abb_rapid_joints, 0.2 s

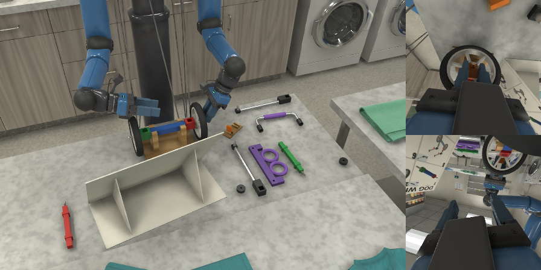R joints 13 0 95 76 -95 74, 464 -83 236, 16 96 -24, -94 8 -33, 72. L joints 0 -7 104 28 -95 97, 399 111 103, 3 -47 -88, 100 7 0, 23. Torso joints 777. Base. Camera 1489 -206 1062, -71 20 -68, 27 96 0
T_ROB_R: MoveAbsJ [13.2,0.0,95.1,76.5,-94.6,74.2], vmax, fine, tool0;
T_ROB_R: g_MoveTo 71.8;
T_ROB_L: MoveAbsJ [-0.1,-7.0,104.3,28.0,-94.7,97.0], vmax, fine, tool0;
T_ROB_L: g_MoveTo 22.8;
Set_torso [777.1];
Set_base [0.0,0.0,0.0];

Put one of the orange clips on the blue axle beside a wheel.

T_ROB_L: MoveAbsJ [-0.1,-7.0,104.1,28.0,-94.5,96.9], vmax, fine, tool0;
T_ROB_L: g_MoveTo 10.2;
Set_base [0.0,-0.1,0.0];
